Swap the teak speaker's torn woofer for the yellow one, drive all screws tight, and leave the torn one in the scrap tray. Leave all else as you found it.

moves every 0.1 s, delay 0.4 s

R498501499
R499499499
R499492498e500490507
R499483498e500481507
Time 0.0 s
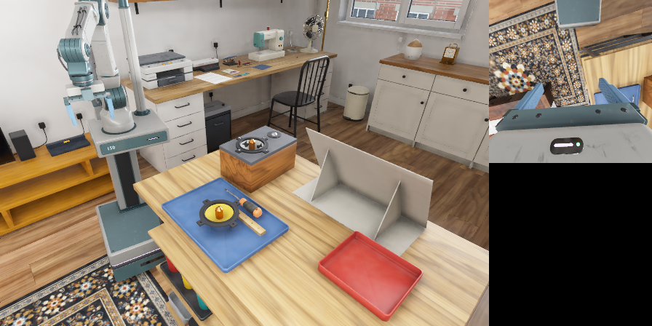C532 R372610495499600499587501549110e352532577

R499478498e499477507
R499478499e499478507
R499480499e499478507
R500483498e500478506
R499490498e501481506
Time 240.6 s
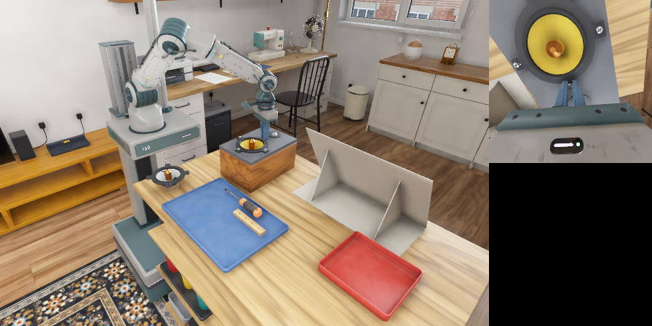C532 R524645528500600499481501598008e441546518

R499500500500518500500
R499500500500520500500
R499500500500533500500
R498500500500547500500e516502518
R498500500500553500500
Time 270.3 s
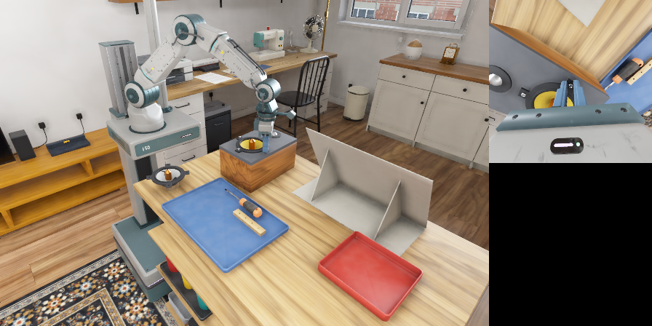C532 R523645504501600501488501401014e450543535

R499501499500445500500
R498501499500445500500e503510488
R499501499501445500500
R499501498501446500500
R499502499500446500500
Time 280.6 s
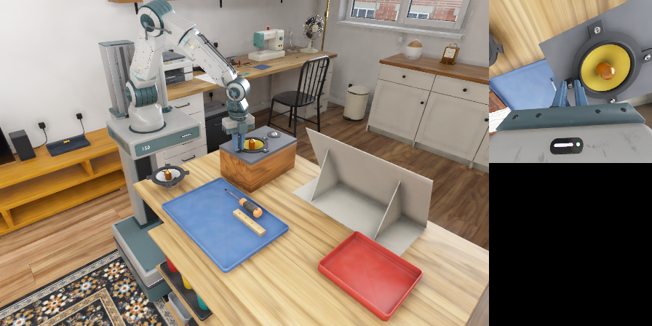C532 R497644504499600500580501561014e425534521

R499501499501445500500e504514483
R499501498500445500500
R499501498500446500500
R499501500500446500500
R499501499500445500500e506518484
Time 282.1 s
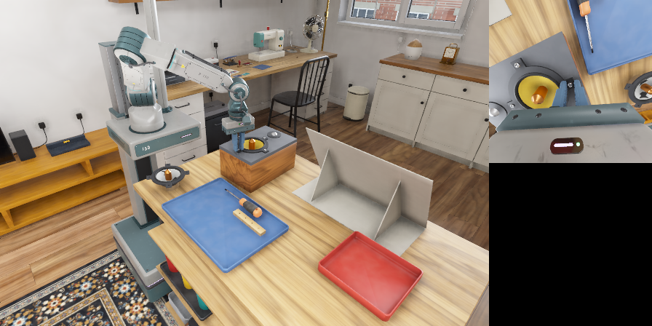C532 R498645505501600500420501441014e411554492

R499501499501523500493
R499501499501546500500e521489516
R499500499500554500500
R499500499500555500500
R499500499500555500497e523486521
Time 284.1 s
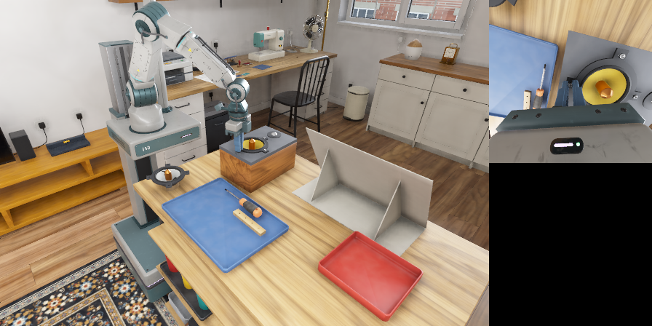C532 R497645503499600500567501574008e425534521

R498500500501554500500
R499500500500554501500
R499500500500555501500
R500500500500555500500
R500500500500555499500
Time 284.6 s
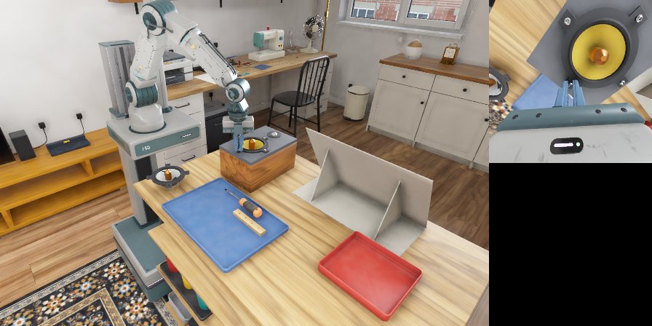C532 R497645504500600501598501480008e429532529

R500500500500554500500e516503516
R500500500500554500500
R500500499500551500500
R500500499500532499500
R500500499500507499507
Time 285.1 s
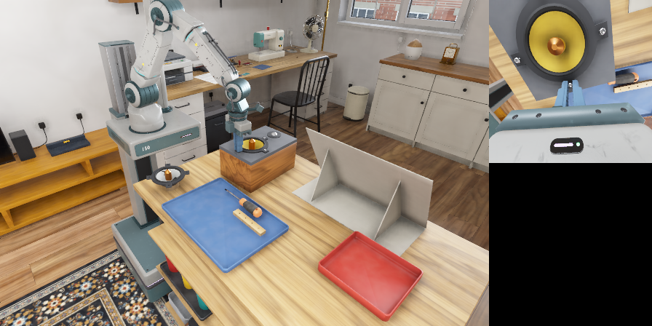C532 R497645505500600501532501405008e434531536

R500500499500478500500
R499501499500455500500
R498501498500446500500
R498501498500445500500
R499501500500445500500e501505489
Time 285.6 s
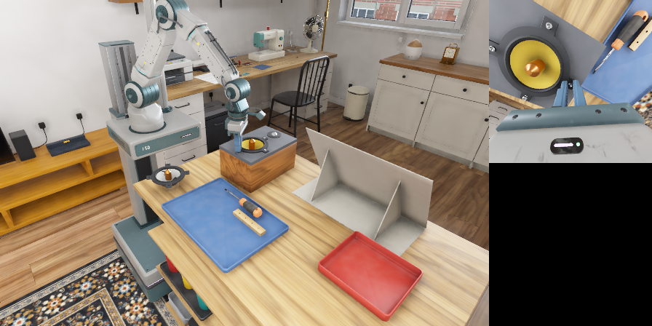C532 R498645505501600501479501402015e435531538

R499501500501445500500
R499501498501446500500
R499501498500446500500
R499501499500445500500
R499501499501445500500
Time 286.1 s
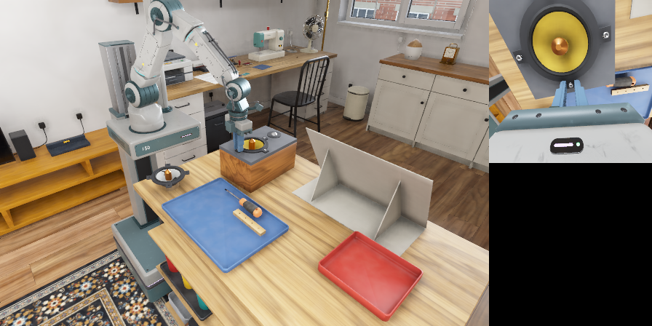C532 R497645505499600501579501439015e431531531

R499501499501445500500
R499501499500445500500e502508487
R498501500500445500500
R498501499501446500500
R499501499501446500500
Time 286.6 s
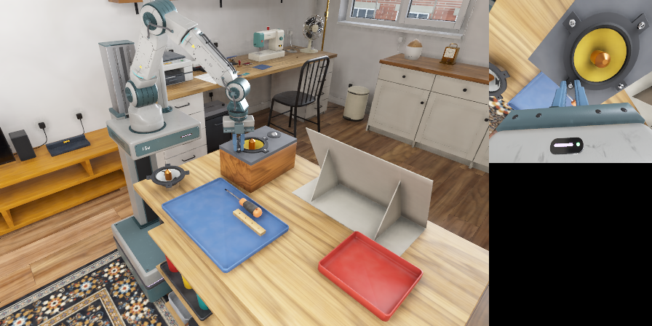C532 R497645504499600500593501537015e427533524

R499501499500445500500
R499500499500445499500e504512485
R499500499500445500500
R499501498500446500500
R499502499500446500500
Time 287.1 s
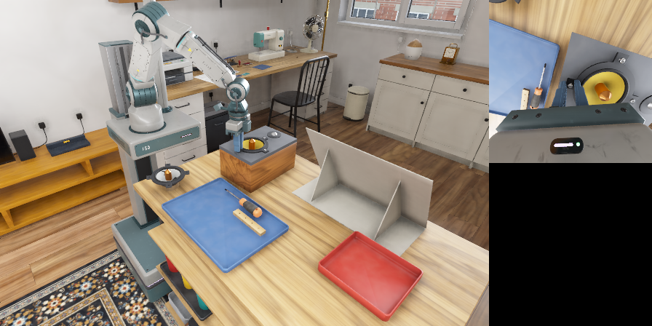C532 R497645504499600499525501597015e422536515

R499501499501445500500e506517484
R499501499501445500500
R499501499500446500500
R499501499500445500500e508519485
R499501499500445500500
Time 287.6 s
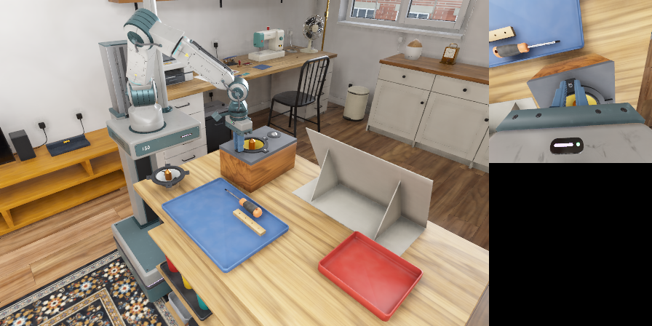C532 R498645504500600499429501571015e417542505

R499501498500446499500
R499501499500445500500
R498501500500449500500e511521487
R499501499501469500500
R499501498501489500500
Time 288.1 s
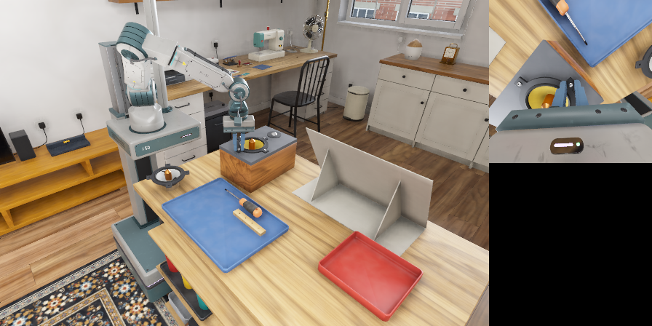C532 R499645504501600500403501474015e413551495

hold
hold
R498501499500524500493
R498501500500547500500
R498500500500555500497
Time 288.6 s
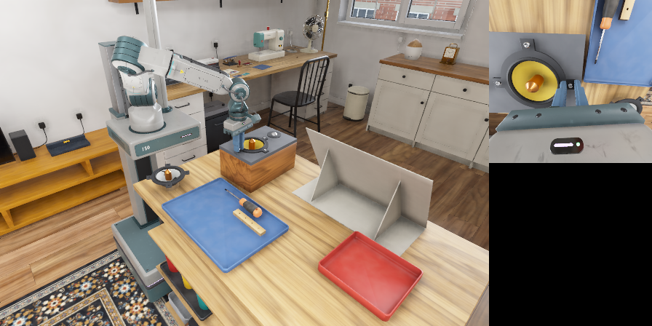C532 R498645504501600501435501424015e411556490

R498500500500555500500
R498500500500555500500e523486521
R498501500500555500500
R498501500500555500500
R498501500500555501500
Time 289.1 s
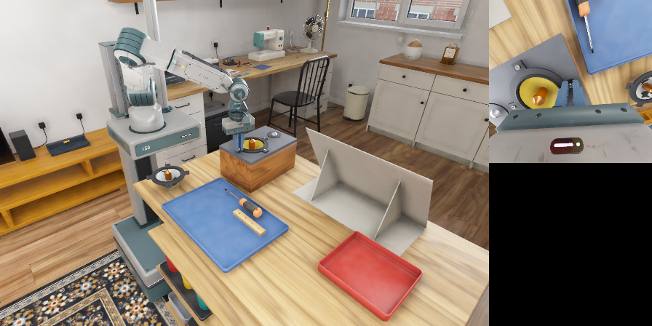C532 R498645504501600500402501480008e413548498

R499501500501555501500e523493521
R499501500501554500500
R499501500500554500500
R499501500500555500500
R499501500500555500500e521496519
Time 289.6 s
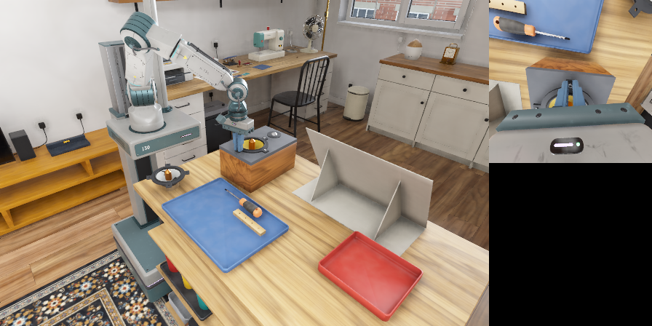C532 R498645503500600499434501575008e418540508

R499501500500554500500
R499501500501554500500
R499501500501555500500
R499501500500555500500
R499501500500555500500
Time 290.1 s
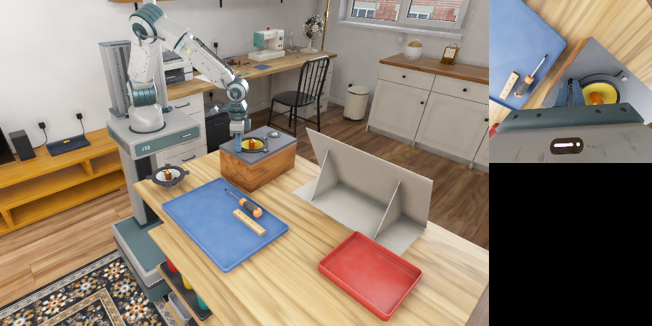C532 R497645503499600499531501595008e423535517

R499501500501555500500
R499501500501554500500e518501515
R499501500500554500500
R498501500500555500500
R498501500500555500500
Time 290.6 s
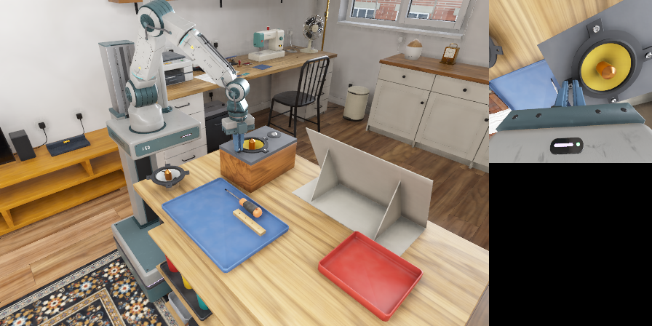C532 R497645504499600500598501520008e428532526

R498501500501554500500
R498501500501554500500
R498501500500555500500e516504516
R498501500500555501500
R498501500501551500500
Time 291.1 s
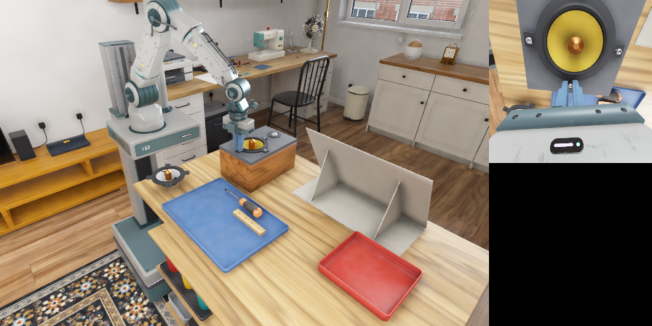C532 R497645505500600501567500426008e432531534

R498501500501531500500
R498501500500507500506
R498501500500478501500
R498500499500455501500
R498501498500446500500
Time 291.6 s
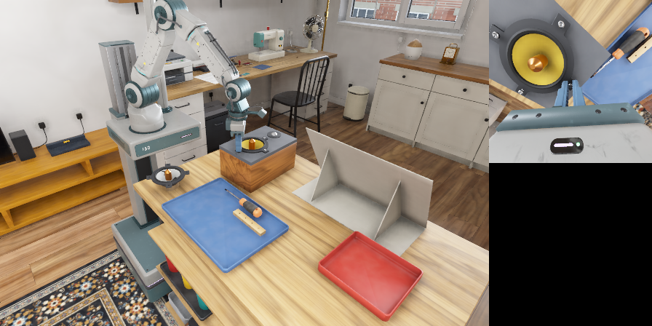C532 R498645505501600501476501403008e436531539

R499501499501445500500
R499501499501445500500
R499501498500445500500e501505488
R499501498500446500500
R499501499500446500500
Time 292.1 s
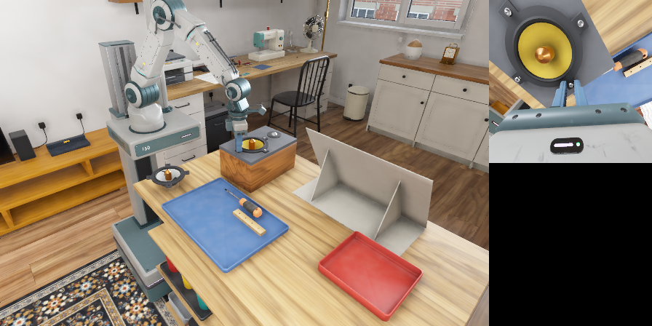C532 R497645505500600501537500407014e433531535

R499502499500445500500
R499501499501445500500
R498501499501445500500
R498501499500445500500
R499501500500445500500e503509486
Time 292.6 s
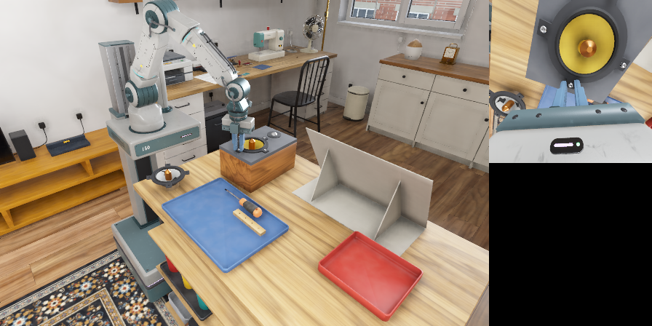C532 R497645504499600500599501485014e428532527

R499501499500446500500
R499501498500446500500
R499501499500445500500
R499501499500445500500
R498501499500445500500e504514484
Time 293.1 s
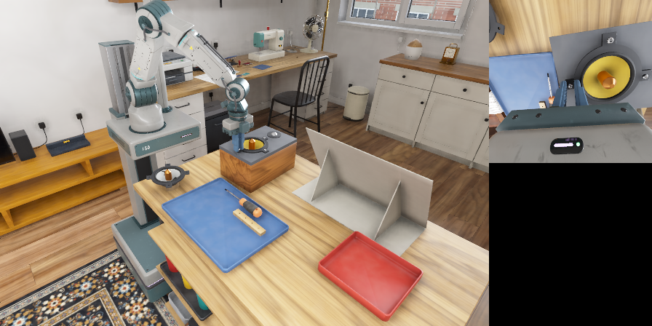C532 R497645504499600499562501578014e423535518

R499501499501445500500
R499501499501446500500
R499501499500446500500
R499501500500445500500
R499501499500445500500e508519484
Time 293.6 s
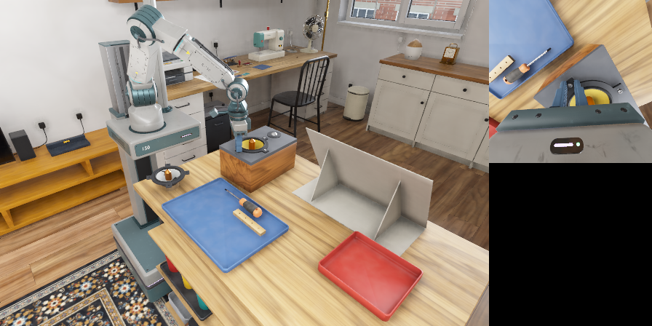C532 R498645504500600499464501593014e418540509

R499501498500446500500
R498501499500446500500
R498501500500445500500
R499501499500445500500e510521486
R499501499500449500500
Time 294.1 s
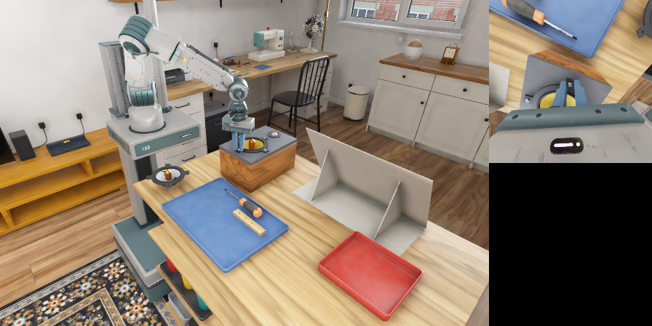C532 R498645504501600499401501516014e414547499

R499501499501469500500
R499501499501489500500
hold
hold
R498501499500524500493
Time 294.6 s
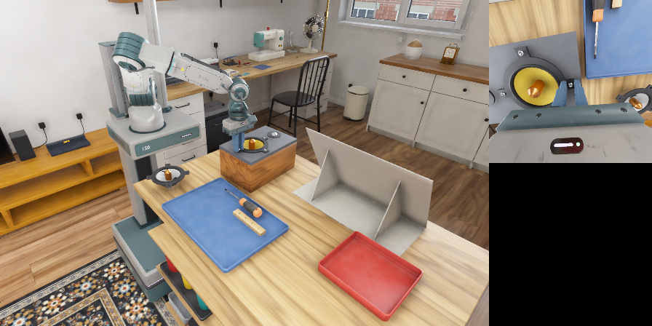C532 R498645505501600500431501427014e411556491

R498501500500547500500
R499500499500554500500e521485520
R498500499500555500500
R498500499500555500500
R498500499500555501500e523487522
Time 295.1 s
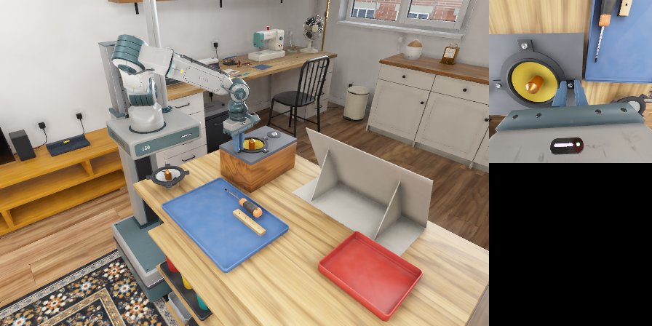C532 R498645504501600501418501442009e412552494

R498500499500555501500
R498500499500555501500
R498500499500555500500
R498500499500554500500e522492521
R498500500500554501500
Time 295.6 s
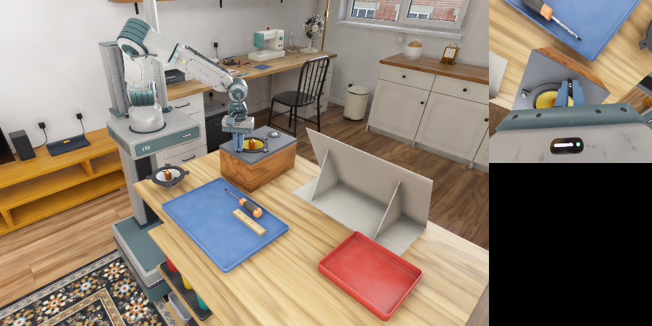C532 R498645504501600500409501542009e416543503

R498500500500555501500
R498500500500555500500
R498500500500555500500
R498500500501555500500e520498518
R498500501501554501500
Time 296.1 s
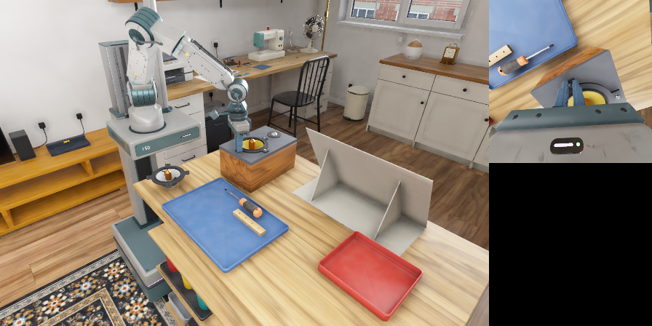C532 R498645503500600499490501599009e421537514

R498500501501554500500
R498500501500555500500
R498500501501555500500
R498499501501554500500e518501516
R499500501501554500500
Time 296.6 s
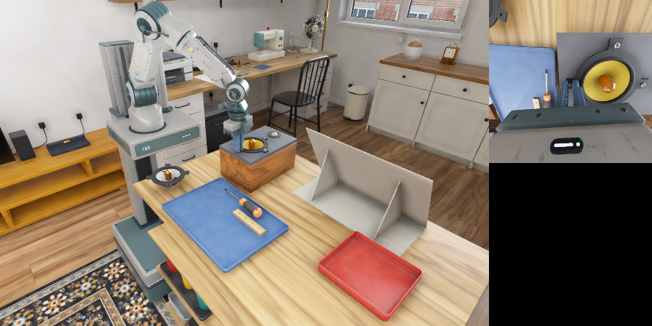C532 R497645503499600500581501559009e426533522

R499500501501555500500
R499499500500555501500
R499499500500554501500
R499499500500554500500
R499499500500555499500
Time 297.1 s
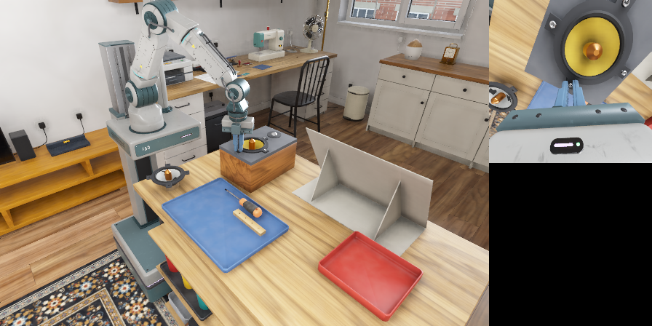C532 R497645504500600501591500459009e430532530

R499499500500555499500e515502516
R499499500500551500500
R499499500501531500500
R499499500500507500506
R499500500500478500500
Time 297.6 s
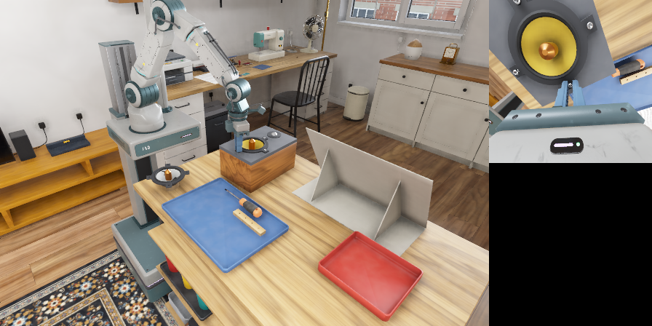C532 R498645505501600501501501400009e435531537

R499500500500456500500
R498501498501446500500
R498501498501445500500
R498501499500445500500
R499502499500445500500e501506489
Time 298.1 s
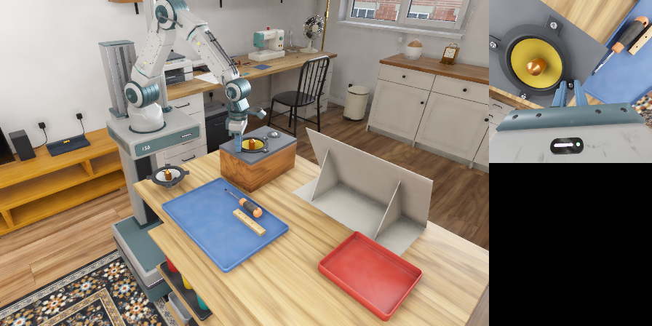C532 R498645505500600501496501400015e435531537

R499502499500445500500
R499501498501445500500
R499500499501445500500
R499501499500446500500
R498501499500446500500
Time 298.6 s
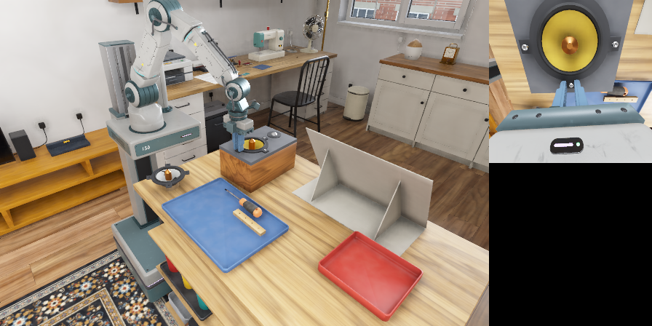C532 R497645505499600500585501447015e430532530

R499501499500445500500e503509487
R499501499500445500500
R499501499501445500500
R499500500500445500500
R499501499500446500500
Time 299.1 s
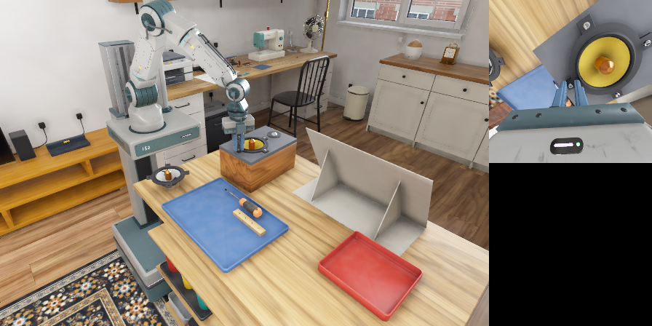C532 R497645504499600500589501546015e425533522

R499501499500446500500e504513484
R499501499500445500500
R498501499500445500500
R499501499500445500500
R499501499500446500500
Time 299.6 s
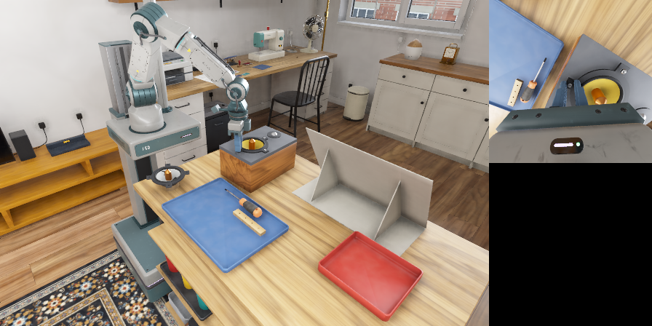C532 R498645504500600499505501600015e421537513

R499501499500446500500e507518483
R499501499500445500500
R499501499500445500500
R499501499500445500500
R499501499500445500500
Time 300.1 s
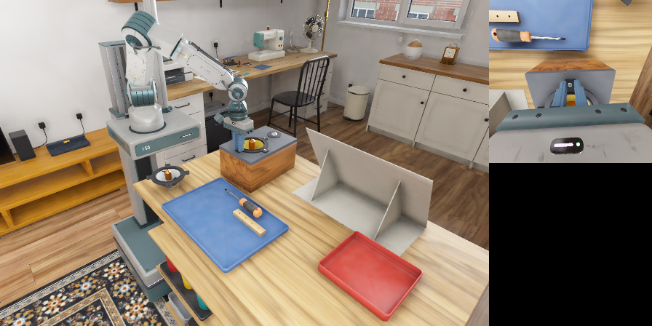C532 R498645504501600499416501555015e416544503

R499501499500446500500e511522486
R498501499500450500500
R498501499500468500500
hold
hold
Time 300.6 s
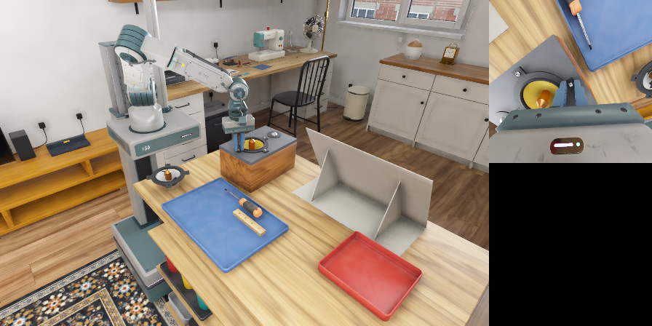C532 R498645505501600500416501446015e412553493

hold
R499501499501523500493
R499501500501546500500
R499501500500555500500e523485520
R499501500500555500500
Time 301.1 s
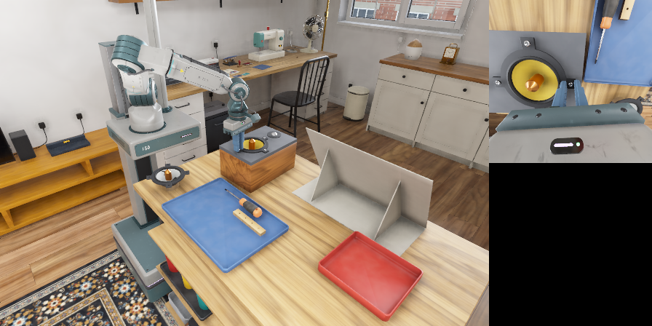C532 R498645505501600500434501425015e411556491

R499501499500555500500
R499500499500555500497
R498500499501555500505
R498500499501554500500e522491520
R498500499500554501500
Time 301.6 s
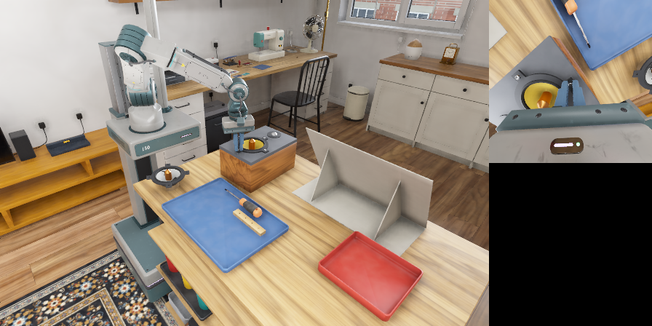C532 R498645504501600499400501501009e414546500

R498500499500555501500
R498500499500555501500
R498500499500555500500e521495520
R498500500500554500500
R498500500501554500500
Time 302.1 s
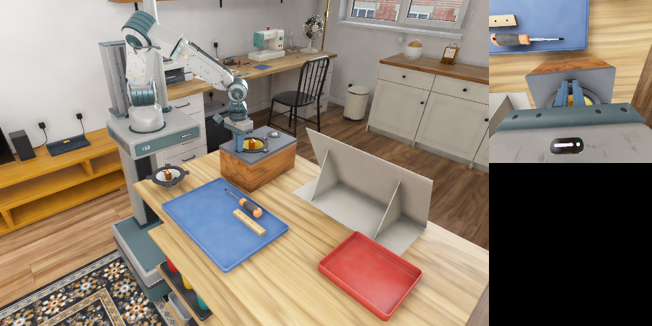C532 R498645503500600499451501587009e419539510

R498500500501555500500
R498500500501555501500
R498500501501554501500
R498500501500554500500e518499518
R498500501500555500500
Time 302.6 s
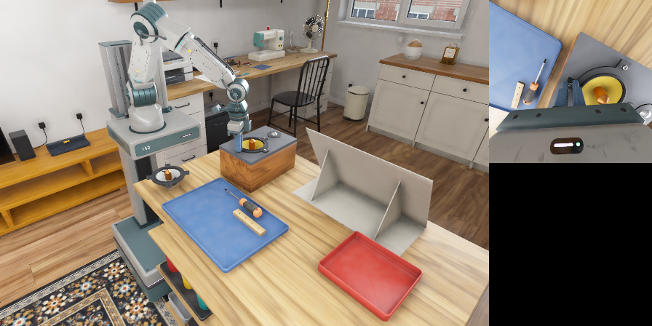C532 R497645503500600499550501586009e424535519

R498500501501555500500
R499500501501554500500
R499500501501554500500
R499500501501555500500
R499499501500555500500
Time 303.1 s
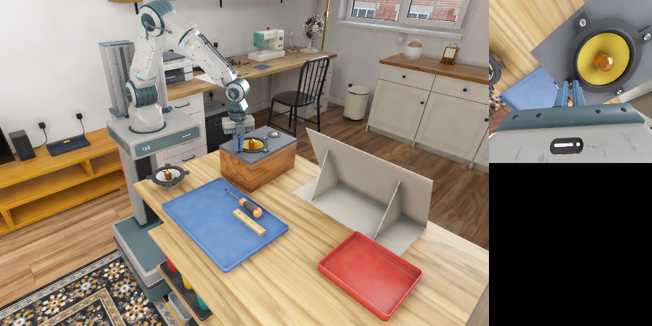C532 R497645504499600500600501500009e428532527

R499499501500554501500e516502517
R499499501501554500500
R499500501501555500500
R500500501500551500500
R500500500500531500500
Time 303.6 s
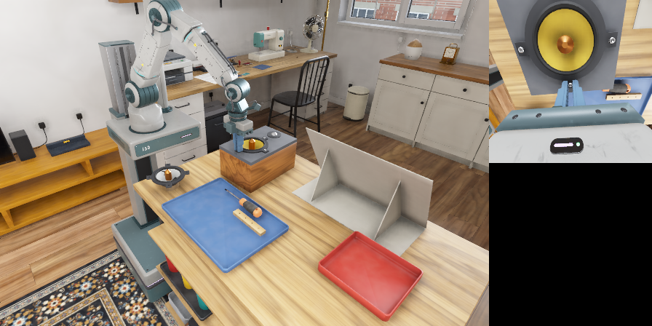C532 R497645505500600501550500414009e433531535

R500500500500507500514
R499500500500478500506
R499500500500455500500
R498501498501446500500
R499501498501445500500e501505488
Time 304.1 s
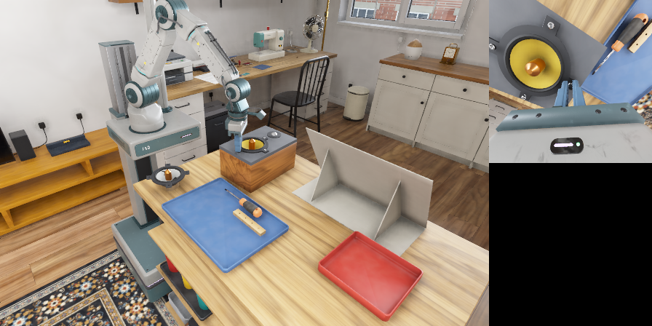C532 R498645505501600501474501403017e436531539

R499501499500445500500
R499501499500445500500
R499502500500445500500
R499501499501445500500
R498501499501446500500
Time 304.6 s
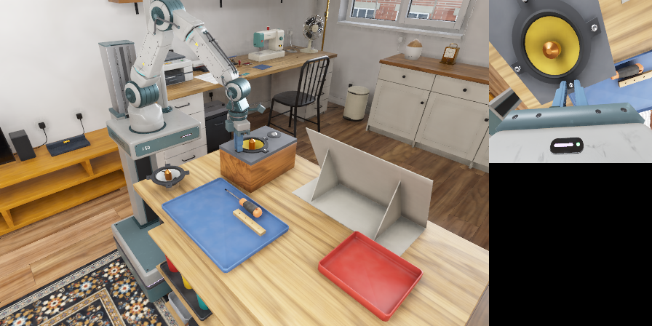C532 R497645505500600501556501417014e432531533

R498501498500446500500e502507487
R499501499500445500500
R499501498501445500500
R499501499501445500500
R499501499500445500500
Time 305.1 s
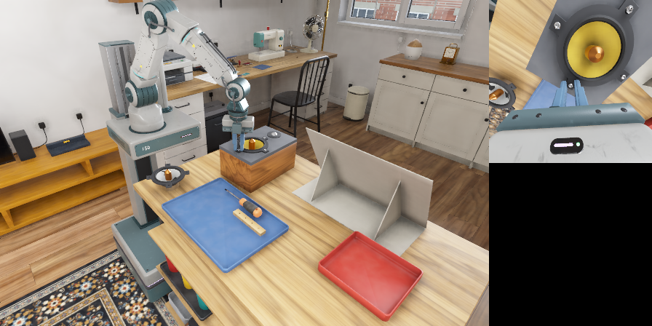C532 R497645504499600500600501506014e427533525

R499501499500446500500
R499501499500446500500e503512485
R499501499500445500500
R498501499500445500500
R499501499500445500500
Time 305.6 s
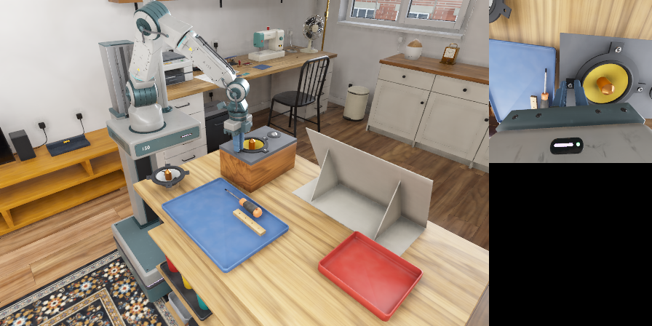C532 R497645504499600499536501593014e423535517

R499501500501446500500
R499501499501446500500e505517483
R499501498500445500500
R499501499500445500500
R499501500500445500500
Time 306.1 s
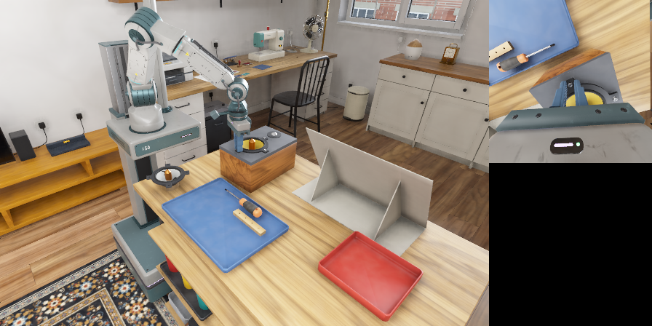C532 R498645504500600499445501584014e418541507

R498502499500446500500e508520485
R498502499501446500500
R499501499501445500500
R499500499500449499500
R499501499500468499500
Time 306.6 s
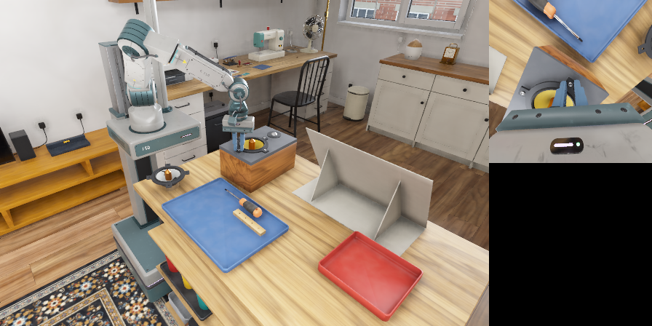C532 R498645504501600499401501485014e413549497

hold
hold
hold
R499501500500523500492e519496509
R499501500500546500500
